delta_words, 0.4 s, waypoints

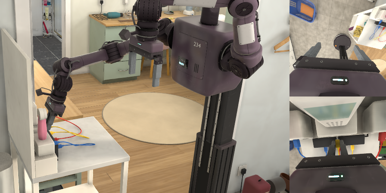R -367 862 1568, -30 94 -17, -49 0 87, 14. L 29 441 1163, 0 100 0, -61 0 79, 110. Base. Camera 968, 3 40 92, 100 -7 0

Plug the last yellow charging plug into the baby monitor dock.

R left 8 near 4 tipaway 0 close 14 L right 0 tipaway 0 B500500500
